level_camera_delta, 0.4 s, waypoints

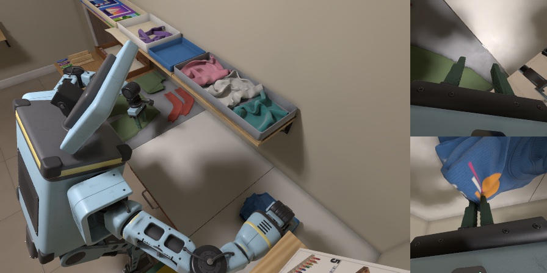R 350 942 381, 35 89 29, -64 0 77, 7. L -321 949 918, 11 98 -13, -27 -10 -96, 50. Base. Camera 1831, 3 75 66, 100 -3 0

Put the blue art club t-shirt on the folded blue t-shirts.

R509528491500500500500 L500500500500500500500 B500500500
